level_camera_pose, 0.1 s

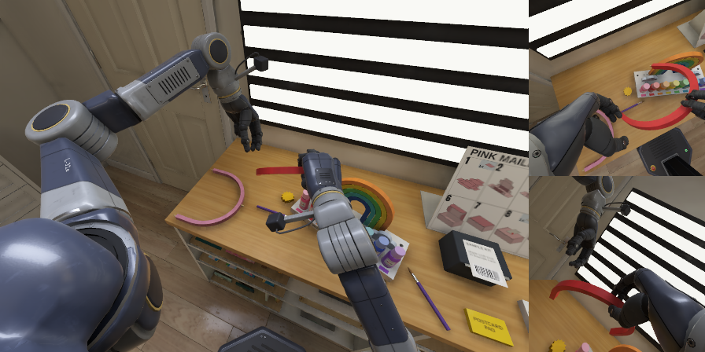R 100 353 359, -2 71 70, -2 -70 71, 12, tips 15 35 123, 23 62 125, 5 62 125, -10 43 56, -22 42 51. L -36 345 449, 11 79 -60, -37 -53 -76, 35, tips 15 -22 125, 23 -72 125, 6 -71 125, -10 -40 66, -22 -39 59. Base. Camera 653, 0 72 70, 100 0 0
R525588340498571570498430571012t500500500i500500500m500500500r500500500l500500500 L491586362511579440463447424035t500500500i500500500m500500500r500500500l500500500 B500500500

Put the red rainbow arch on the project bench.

R525588340498571570498430571000t501523490i498487496m500487494 L498583359507575435453445431035
